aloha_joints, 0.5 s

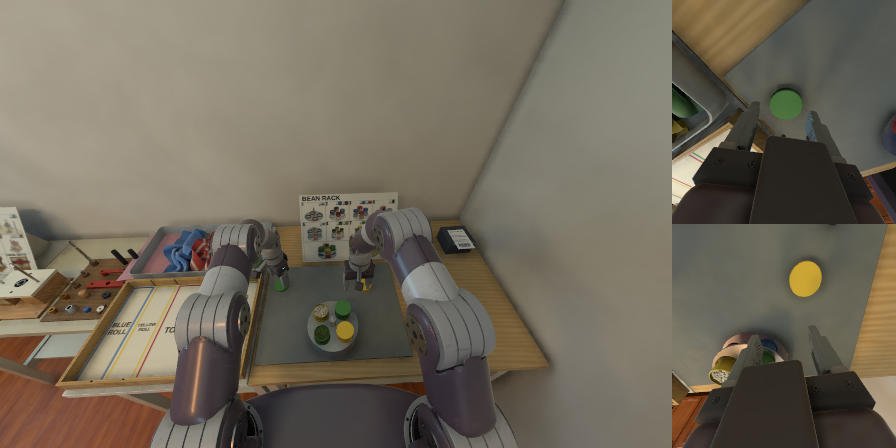R joints -13 43 25 80 1 32 8, 491 -88 115, -1 1 -100, 8 -100 -1, 67. L joints 2 64 12 65 0 38 -46, 564 208 63, 0 0 -100, -69 -73 0, 67. Torso joints 803. Base. Camera 27 -1 864, 72 -2 -69, -3 -100 0
[0.038, 1.122, 0.212, 1.138, 0.002, 0.663, -0.798, 0.71, -0.227, 0.746, 0.435, 1.403, 0.015, 0.560, 0.133, 0.71, 0.803, 0.000, 0.000, 0.000]

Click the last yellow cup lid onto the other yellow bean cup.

[0.038, 1.121, 0.212, 1.140, 0.002, 0.662, -0.798, 0.71, -0.123, 1.015, 0.342, 1.127, 0.005, 0.657, -0.624, 0.71, 0.803, 0.000, 0.000, 0.000]
